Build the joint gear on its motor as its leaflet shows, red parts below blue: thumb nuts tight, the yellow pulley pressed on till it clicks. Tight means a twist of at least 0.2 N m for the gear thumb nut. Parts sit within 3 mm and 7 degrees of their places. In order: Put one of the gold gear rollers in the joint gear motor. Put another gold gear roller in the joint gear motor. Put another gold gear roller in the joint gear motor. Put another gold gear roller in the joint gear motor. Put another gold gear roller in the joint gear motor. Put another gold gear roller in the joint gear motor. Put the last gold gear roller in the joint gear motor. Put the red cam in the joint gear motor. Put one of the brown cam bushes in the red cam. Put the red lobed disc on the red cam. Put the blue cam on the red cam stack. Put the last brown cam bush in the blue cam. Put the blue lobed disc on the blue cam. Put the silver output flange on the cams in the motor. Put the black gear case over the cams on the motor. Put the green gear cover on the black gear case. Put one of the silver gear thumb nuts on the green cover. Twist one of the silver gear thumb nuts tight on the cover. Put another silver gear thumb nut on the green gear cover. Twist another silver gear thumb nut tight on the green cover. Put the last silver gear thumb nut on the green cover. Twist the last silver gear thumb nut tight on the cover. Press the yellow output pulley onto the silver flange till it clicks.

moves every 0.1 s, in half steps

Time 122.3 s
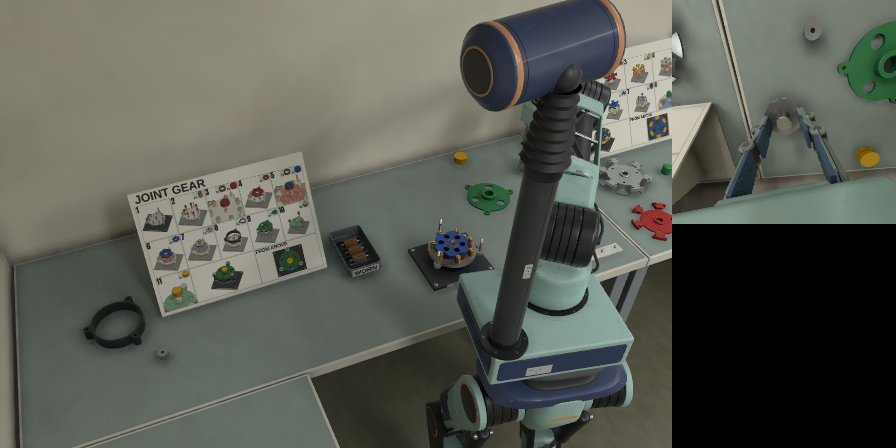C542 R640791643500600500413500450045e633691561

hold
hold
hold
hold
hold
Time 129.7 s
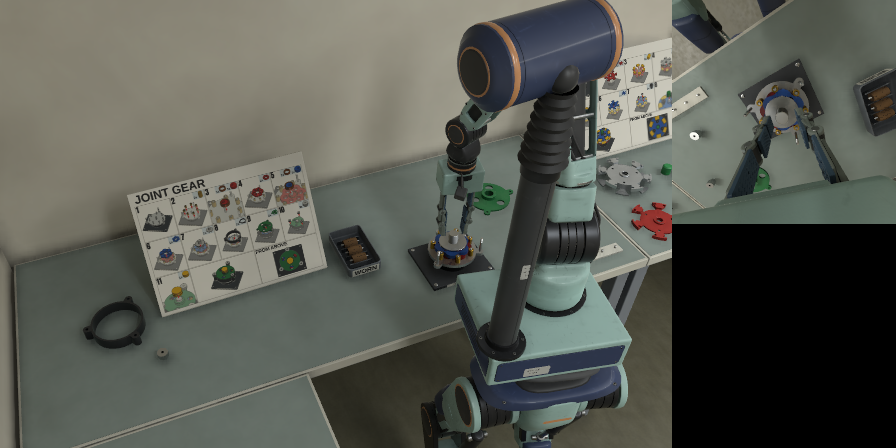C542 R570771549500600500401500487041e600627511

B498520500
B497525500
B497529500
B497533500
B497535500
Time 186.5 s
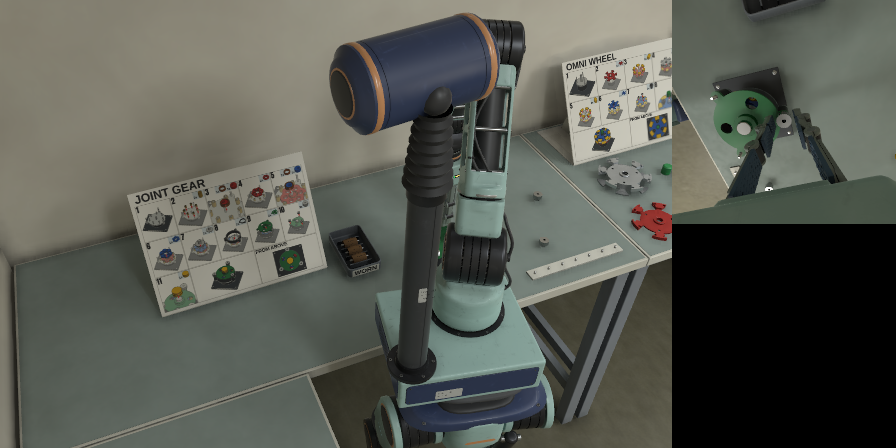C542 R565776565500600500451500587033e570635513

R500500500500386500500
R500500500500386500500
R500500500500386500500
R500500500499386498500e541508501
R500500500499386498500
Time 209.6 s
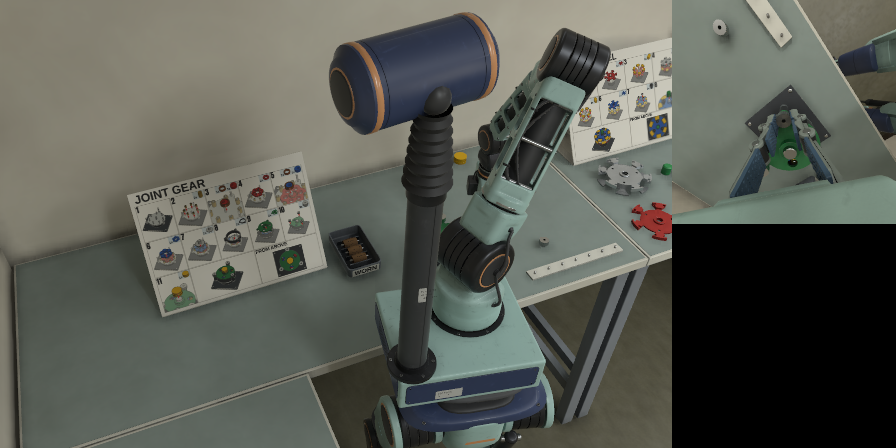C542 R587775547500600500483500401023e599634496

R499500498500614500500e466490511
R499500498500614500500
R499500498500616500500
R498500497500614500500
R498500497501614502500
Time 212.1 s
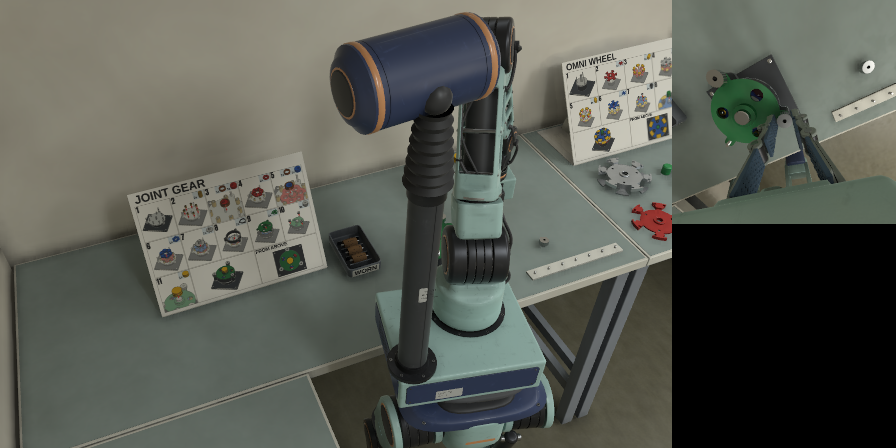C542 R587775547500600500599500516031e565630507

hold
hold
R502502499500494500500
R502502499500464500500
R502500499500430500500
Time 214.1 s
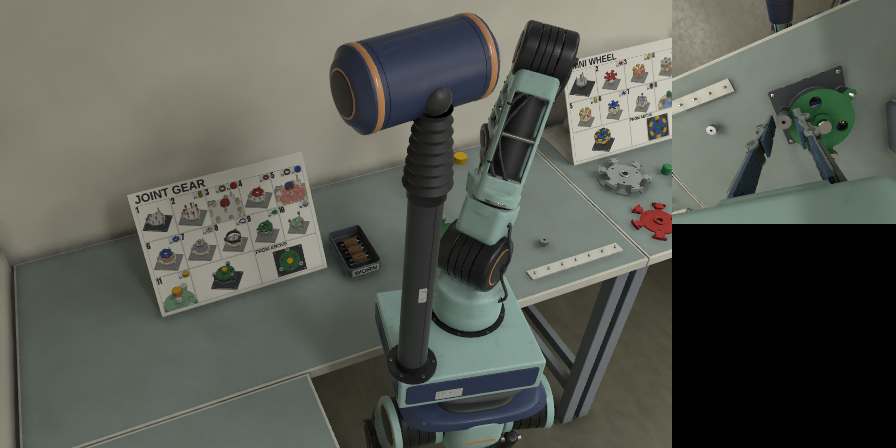C542 R588775547500600500407500462033e588631499

R500500500499386498500
R501500502500388500500
R500500500498386501500
R500502500499386498500
R500502500499386498500
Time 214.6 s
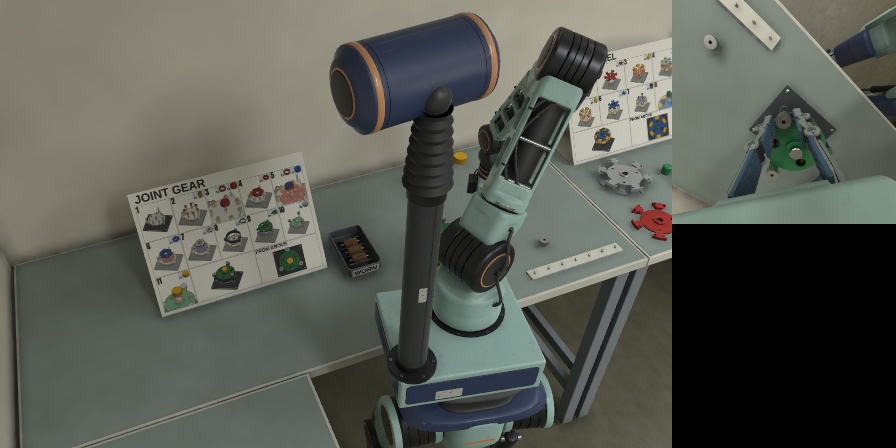C542 R588776547500600500489500401033e598634497

R499500498500386500500
R500500500500388500500e547520486
R500500500500396500500
R501500502500414500500
R500500500500450500500
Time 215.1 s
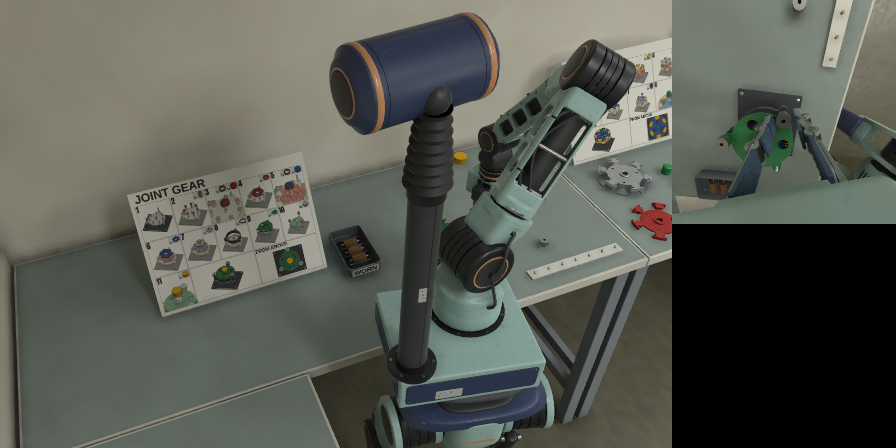C542 R588775547500600500572500431033e609638494

R500500500500482500500
hold
hold
R500500500500502500478
hold
hold
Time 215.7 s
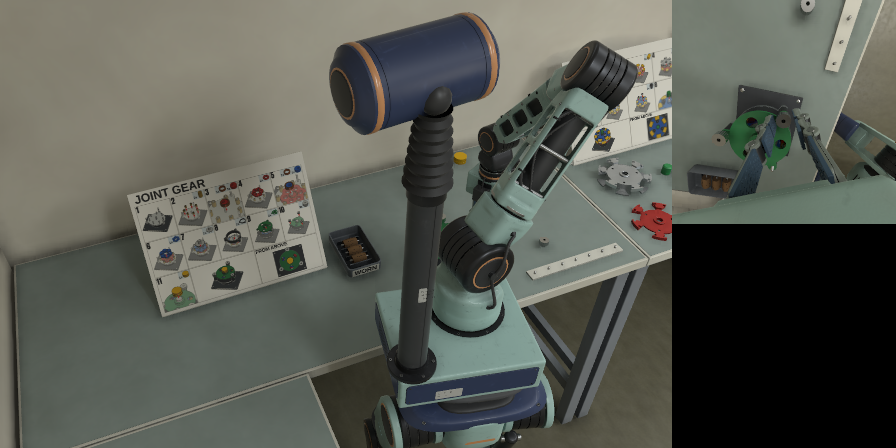C542 R588775547500600500574500433028e610639493

hold
hold
hold
R502500499500506500500
R502500499500536500500
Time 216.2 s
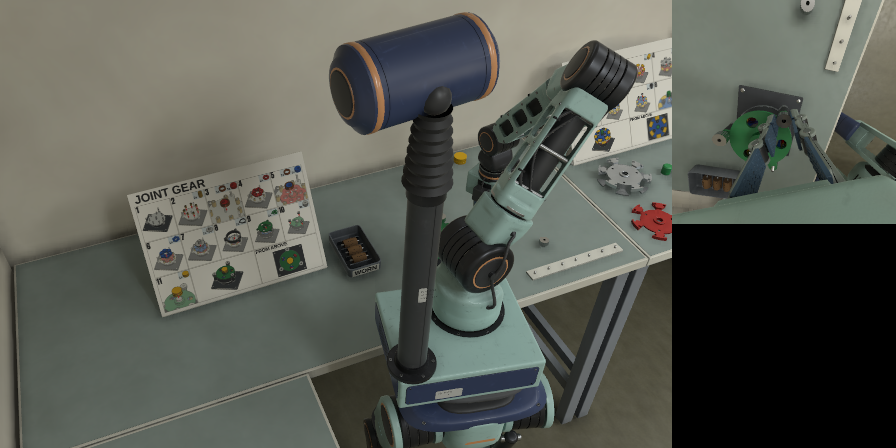C542 R588775547500600500573501431024e610638493

R502500499500570500500
R502500499500594500500
R502500499500608500500
R500500497500616500500
R500500497500616500500
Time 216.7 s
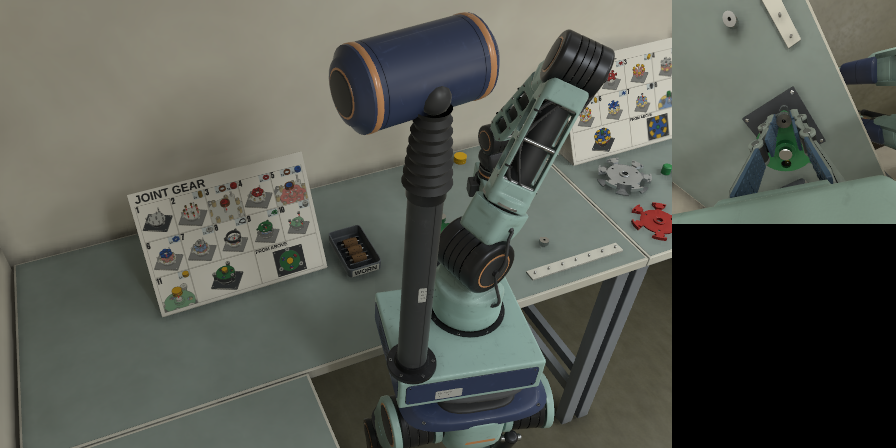C542 R588775547500600500496500400024e600634496

R500500497500616500500
R500500497500618500500e467490510
R500500497500616500500
R500500497500616500500
R500500497500616500500
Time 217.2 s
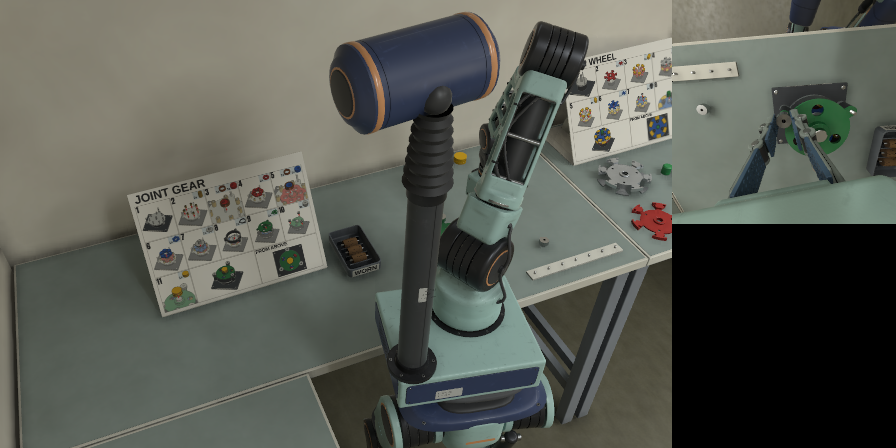C542 R588776547500600500410500457024e590631499

R499500496498616501500
R499500496498616501500
R499500496500616500500
R499500496500614500500
R498500497501616502500
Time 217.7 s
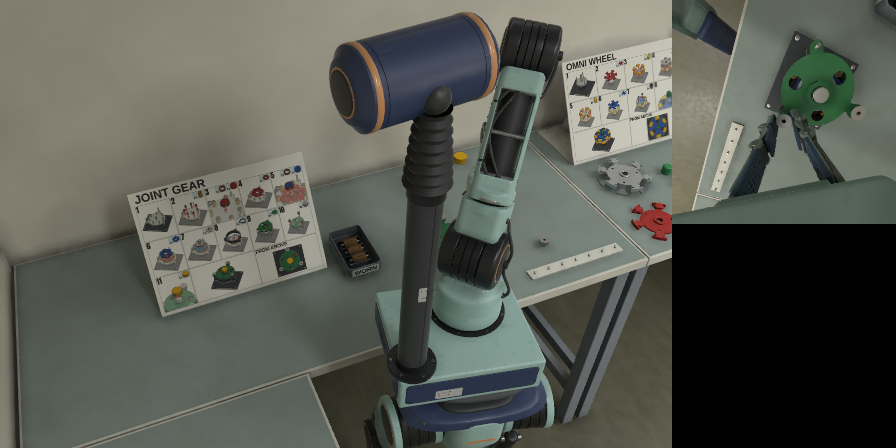C542 R588776547501600500419500559024e581630502

R498500497500616503500
R498500497500618503500e478500504
R498498497500614500500
R498498497500616500500
R496498498501616502500
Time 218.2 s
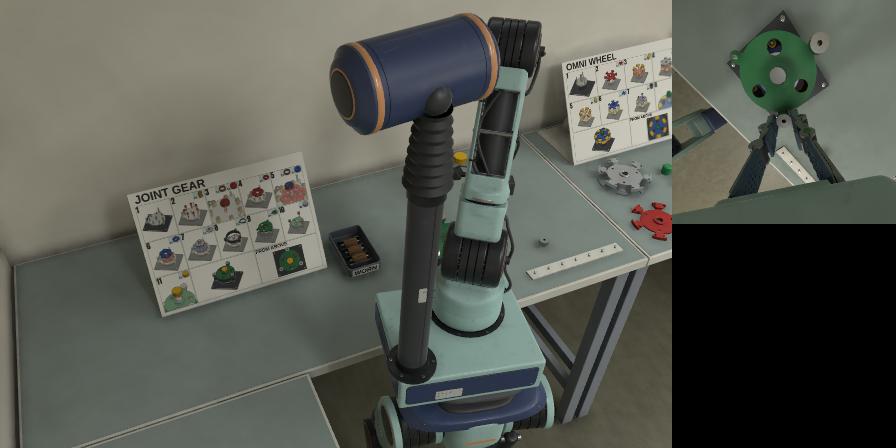C542 R588776547500600500513500599024e574630504

R496498498501616502500
R496498498500616500500
R496498498500614500500
R496498498501604502500
R496498498501588502500e484500505
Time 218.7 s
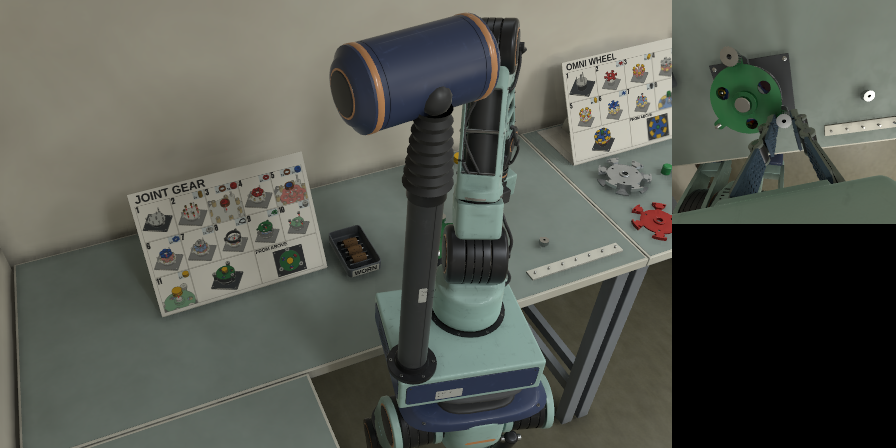C542 R588776547500600501592500539024e566630506

R497498500498550501500
R497498500498518501500
hold
hold
R497498500500500500514
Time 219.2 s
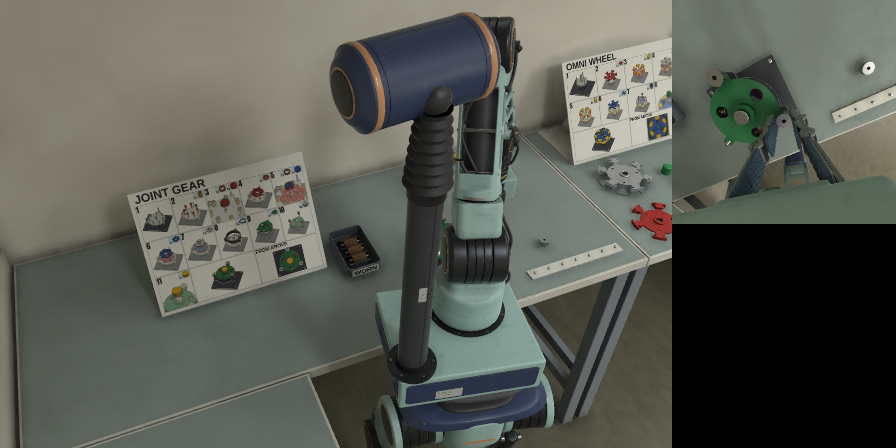C542 R588776547500600500599500517024e565630507

R497498500500500500509
hold
hold
R500502500500482500500
R500502500500448500500
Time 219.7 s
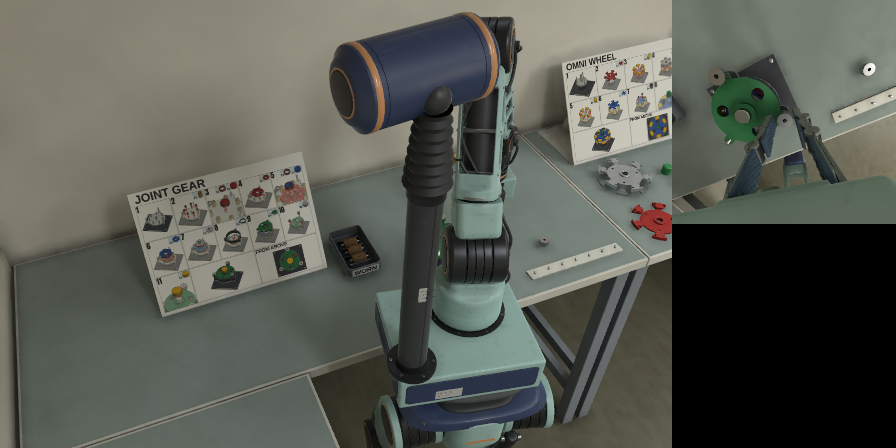C542 R588776547500600500598500522033e565630507

R503502500500416500500
R503500500500398500500
R501500502500388500500
R500500500500386500500
R500500500499386498500e531500488
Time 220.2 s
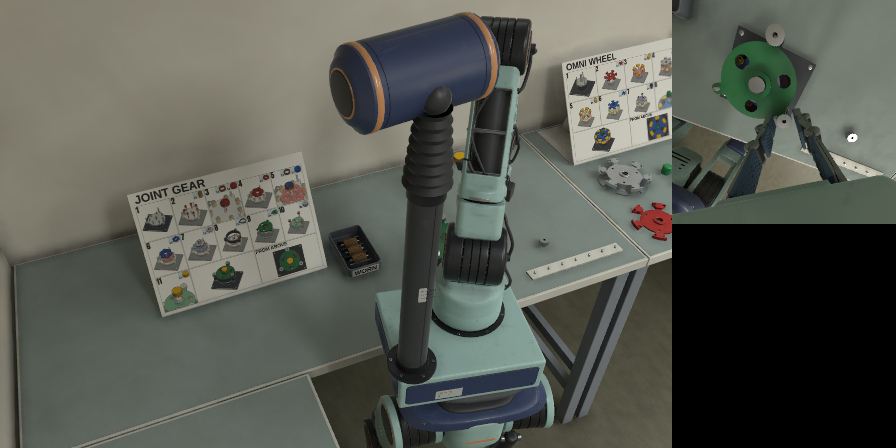C542 R588776547500600500540500592033e572630505

R500500500499386498500
R500498500500386500500
R500498500500388500500
R500500500500386500500
R500502500499386498500
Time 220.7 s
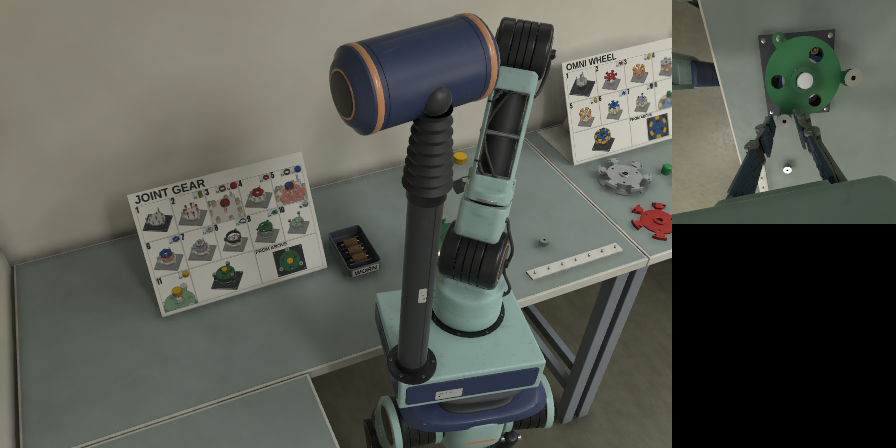C542 R588776547500600500438500579033e580630502

R500500500499386498500
R500500500498386501500
R500500500498386501500e538506491
R500502500500388500500
R502500499500388500500
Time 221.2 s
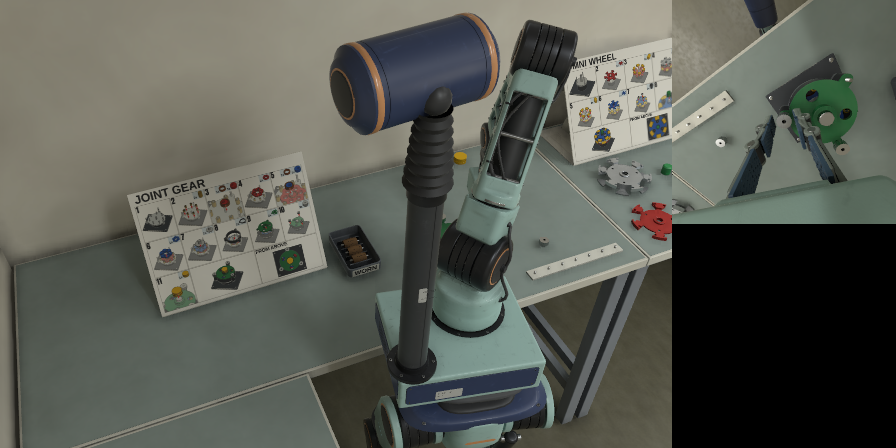C542 R588776547500600500402500482033e588631500

R500500500499388498500
R501500502499384498500
R500500500500384500500e540510489
R500500500500386500500
R500502500500388500500
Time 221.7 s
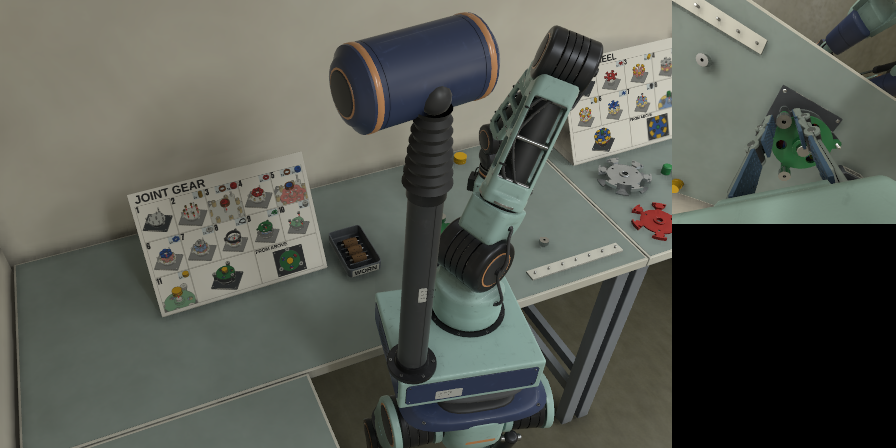C542 R588776547500600500469500405033e597633497

R500502500499388498500
R500500500500386500500e547520486
R502500499500394500500
R502500499500404500500
R500500500500430500500
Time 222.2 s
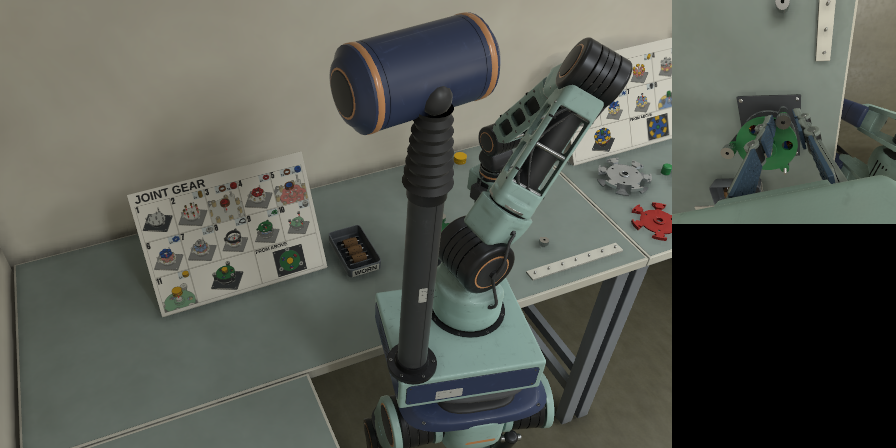C542 R588776547500600500563500423033e608638494

R500500500500468500500
R498500501500492500500
hold
hold
R502500499500502500478
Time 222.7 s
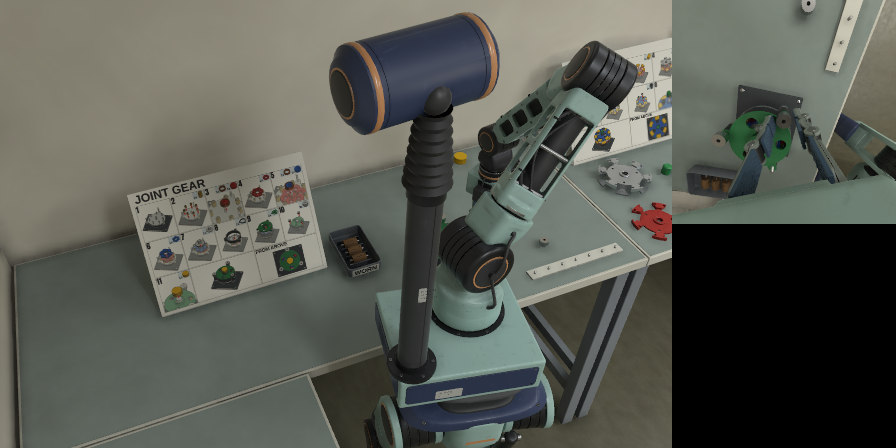C542 R588776547500600500574500433033e610639494

hold
hold
hold
R502500499
hold
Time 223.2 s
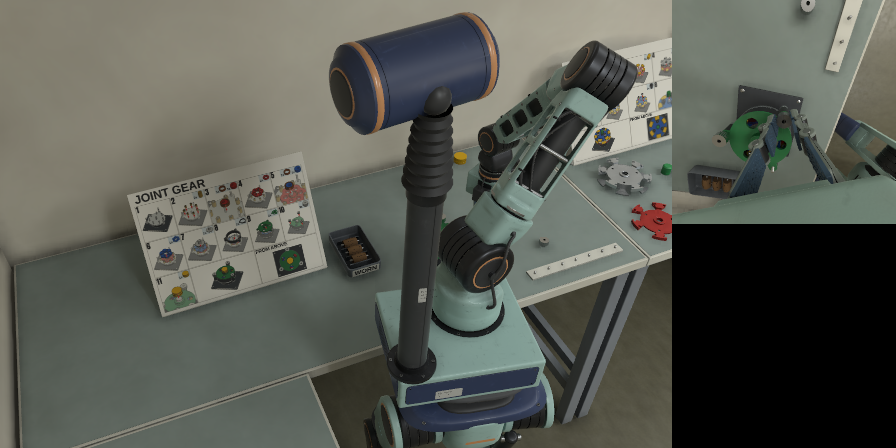C542 R588776547500600500574500432023e610639494

R502500499500518500500
R502500499500552500500
R502500499500584500500
R502500499500604500500
R502500499500612500500e462484509
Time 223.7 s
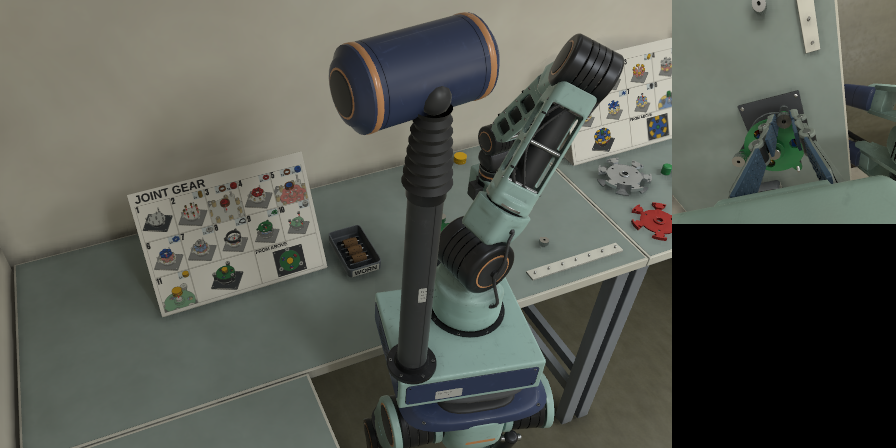C542 R588776547500600500527500404023e603636496

R502500499500616500500
R502500499500616500500
R502500499500614500500
R502500499500614500500
R502500499500616500500
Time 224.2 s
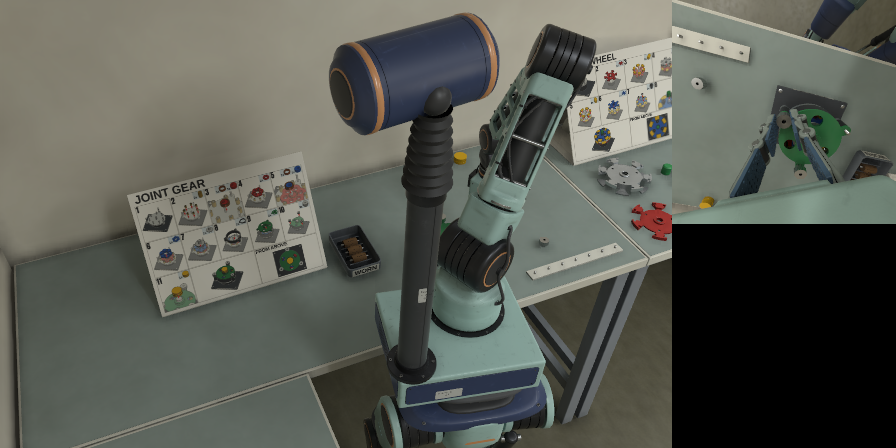C542 R588776547500600500428500430023e593632499

R502500499500616500500
R502498499500616500500
R502498499500614500500
R502498499500614500500e473496508
R500498500500614500500
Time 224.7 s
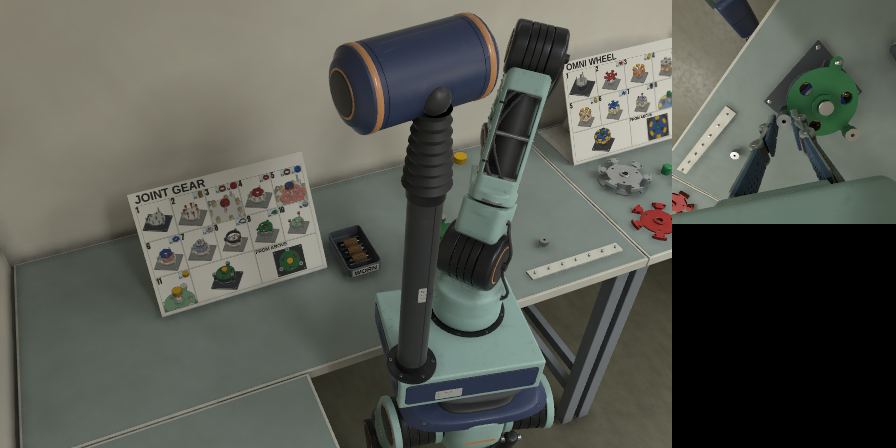C542 R588776547500600500405500530023e584631501

R500498500500616500500
R500498500501614502500
R499498498501614502500
R499498498500614500500
R499498498500614500500
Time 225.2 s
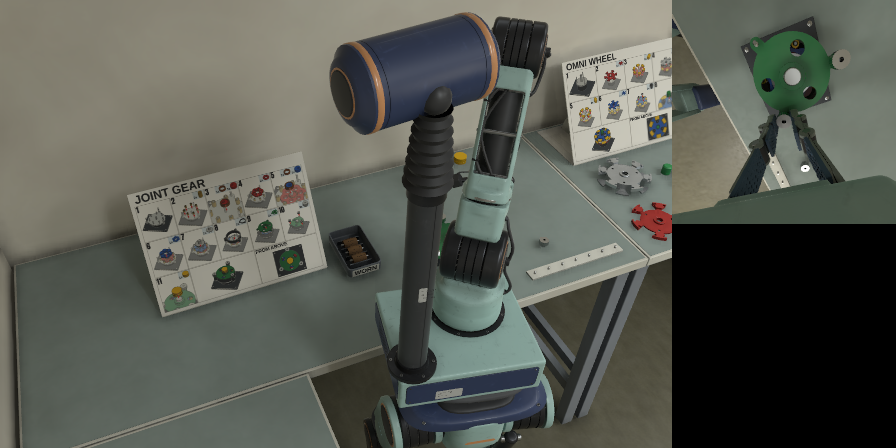C542 R588776547500600500482500598023e576630504

R499498498500614500500
R499498498500612500500e478500504
R499498498500614500500
R499498498501616502500
R499498498501608502500
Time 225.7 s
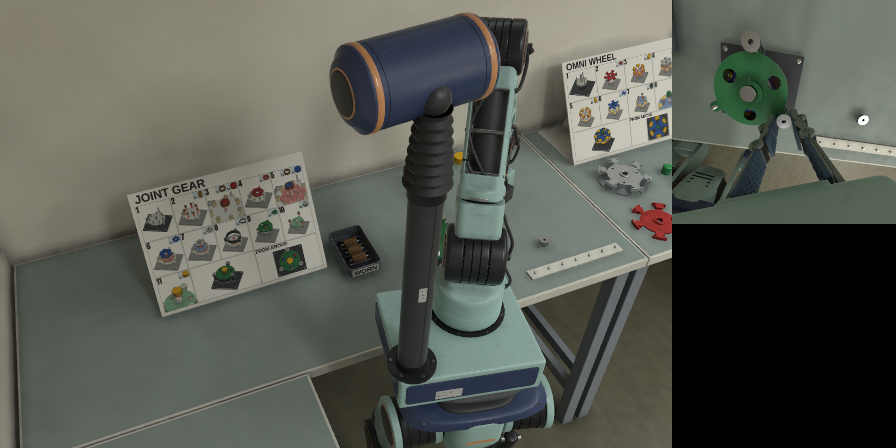C542 R588776547500600500578500563023e569630506

R499498498500596500500
R499498498500568500500
R499498498500530500500
hold
hold
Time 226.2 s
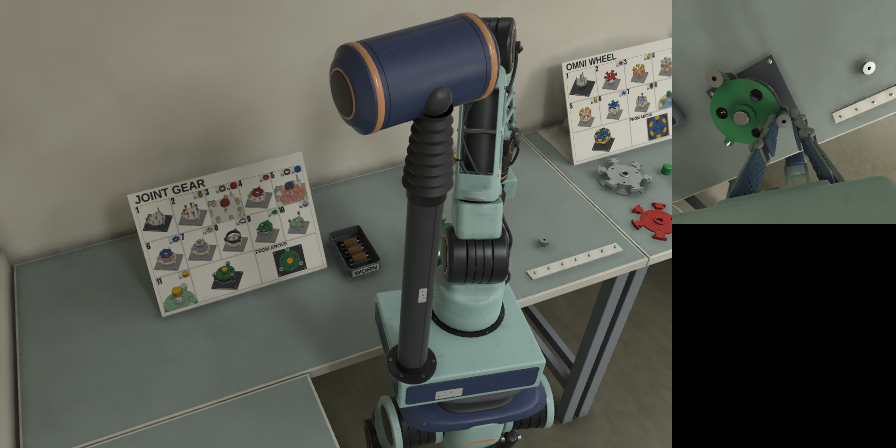C542 R588776547500600500599500517023e566631507

R499498498500500500515
R499498498500500500510
hold
hold
R501500502499494498500
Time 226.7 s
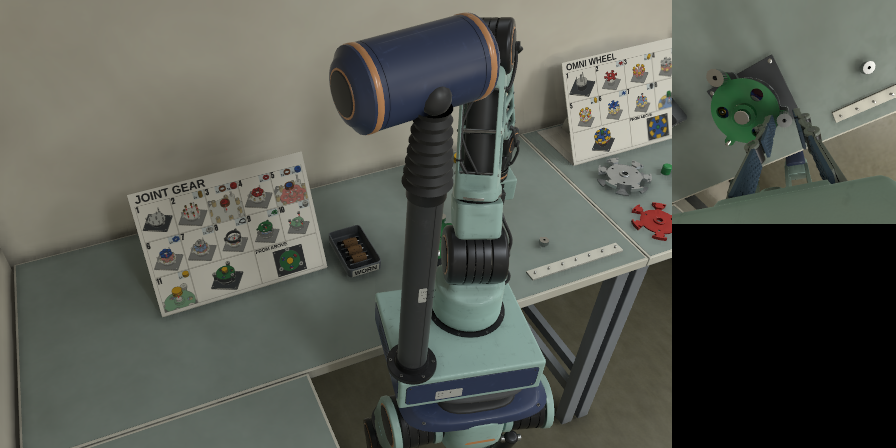C542 R588776547500600501599500516033e565630506

R501500502499464498500
R501502502500430500500
R501502502500404500500
R500500500500392500500
R500500500500388500500
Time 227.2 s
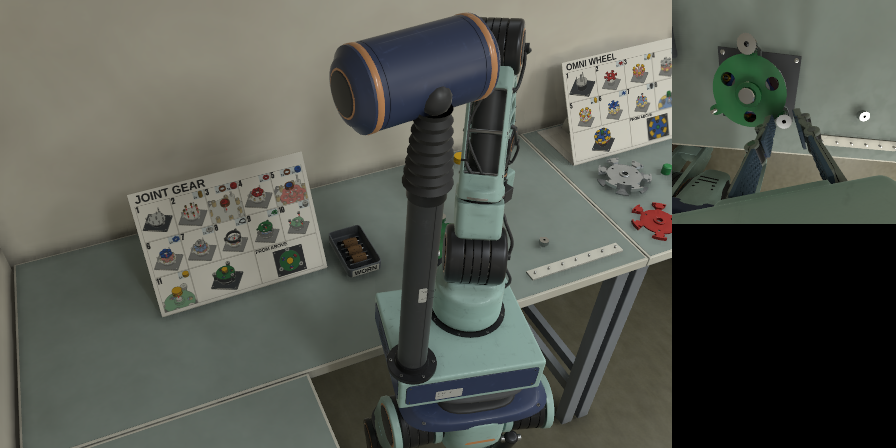C542 R588776547500600500567500574033e570630506

R502500499500386500500e535498490
R500500500499386498500
R500500500499384498500
R500500500500386500500
R502500499500386500500
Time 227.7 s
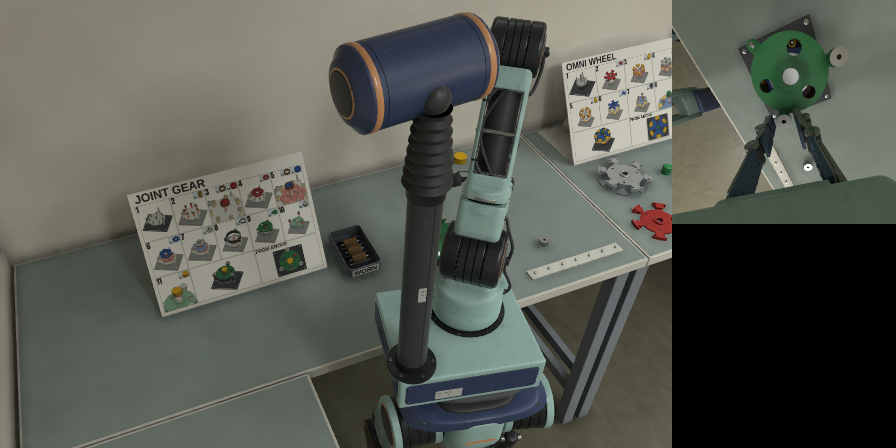C542 R588776547500600500466500594033e578630503

R500500500500388500500
R498500501499386498500
R500500500499386498500e535504490
R502500499497384500500
R502500499498386501500
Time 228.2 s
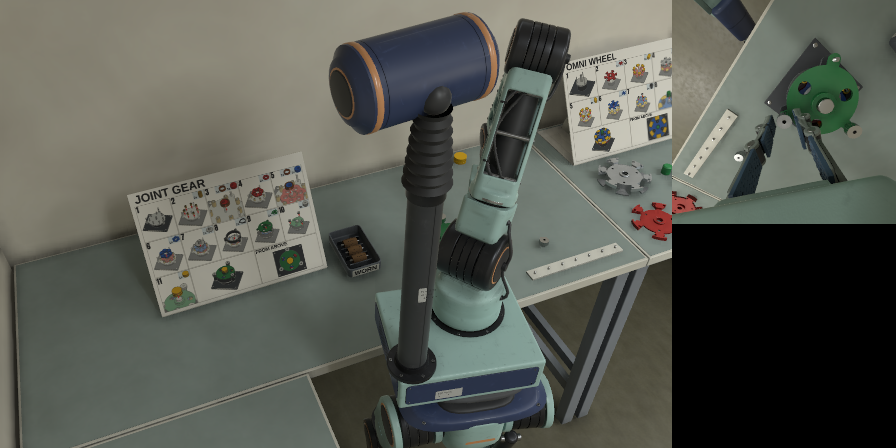C542 R588776547500600500401500515033e586631501

R500500500500388500500
R500500500500388500500
R500500500500386500500
R501500502500384500500
R500500500499386498500
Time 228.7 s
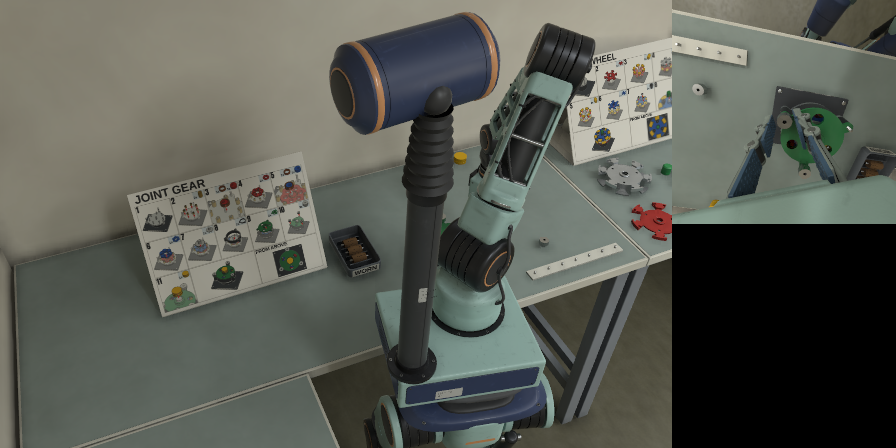C542 R588776547500600500439500420033e595633498

R500502500499386498500e541514488
R500500500500388500500
R500500500500386500500
R500500500499388498500
R500502500499398498500
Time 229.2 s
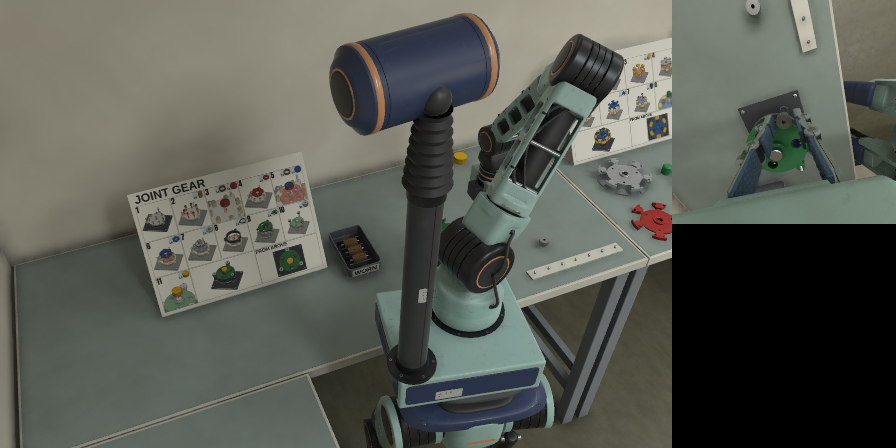C542 R588776547500600500541500409033e605637495

R500500500500414500500e540520489
R500500500500450500500
hold
hold
hold
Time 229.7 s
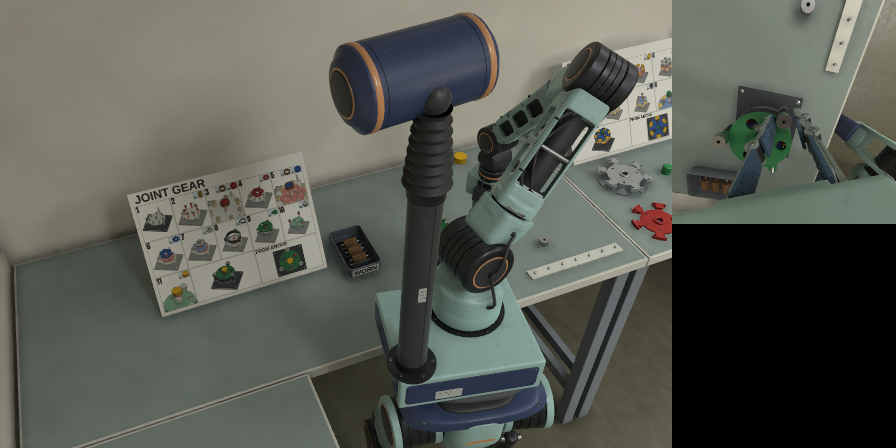C542 R588776547500600500574500433033e611639494

R502500499500500500478
hold
hold
hold
R502500499500506500500
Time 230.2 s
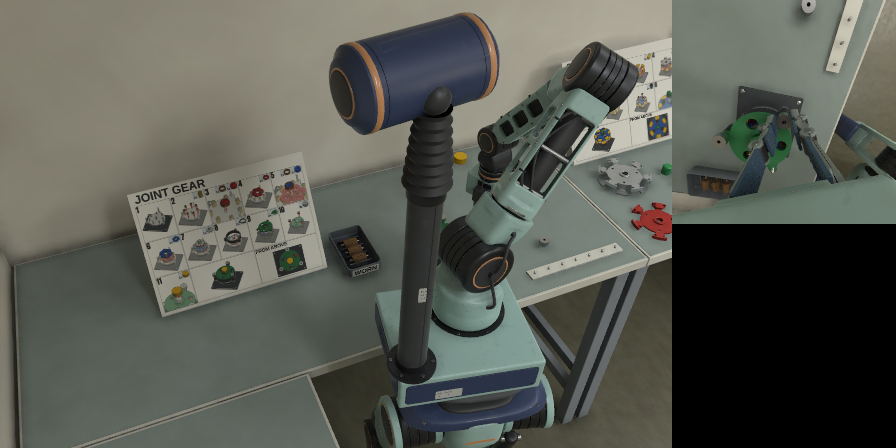C542 R588776547500600500574500433024e611639494

R502500499500536500500
R502500499500570500500
R500500497500596500500
R500500497500608500500
R500500500500614500500
